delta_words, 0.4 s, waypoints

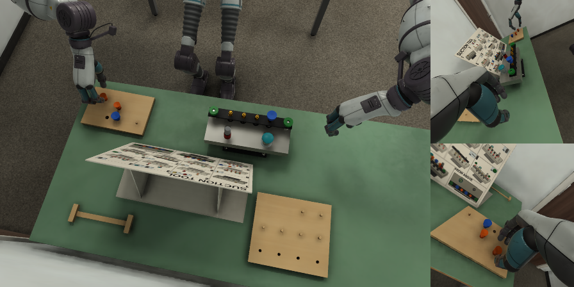R -430 901 545, 0 100 -1, -19 -1 -98, 36, tips 22 30 153, 34 86 155, 9 87 154. L 346 816 364, 0 100 0, 97 0 24, 29, tips 21 -33 153, 33 -82 155, 9 -83 154. Base. Camera 1772, -3 93 36, 100 3 0

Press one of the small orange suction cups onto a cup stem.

R right 2 down 24 near 2 close 1t500500500i500500500m500500500 L right 0 close 1t500500500m500500500 B500500500
